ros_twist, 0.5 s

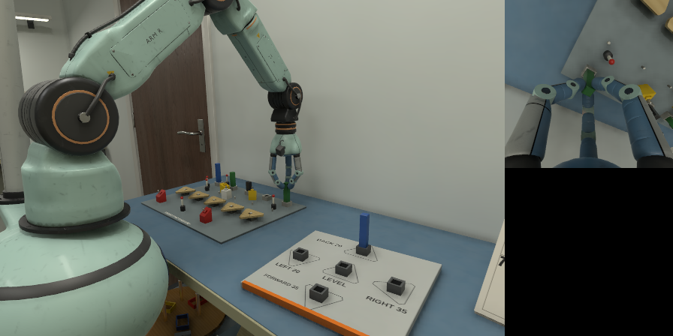R 547 26 76, 0 0 -100, -3 100 0, 11, tips 0 -14 147, 13 6 147, -12 6 148. Base. Camera -153 -591 348, 66 72 -23, 73 -68 -4

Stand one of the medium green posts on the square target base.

twist: {linear: {x: -0.041, y: -0.083, z: 0.112}, angular: {x: 0.00, y: 0.00, z: 0.01}}
gripper: {position: 0.000}
thumb: {thumb_x: 0.000, thumb_y: 0.000, thumb_z: 0.000}
index: {index_x: 0.000, index_y: 0.000, index_z: 0.000}
middle: {middle_x: 0.000, middle_y: 0.000, middle_z: 0.000}
cmd_vel: {linear: {x: 0.000, y: 0.000}, angular: {z: 0.000}}
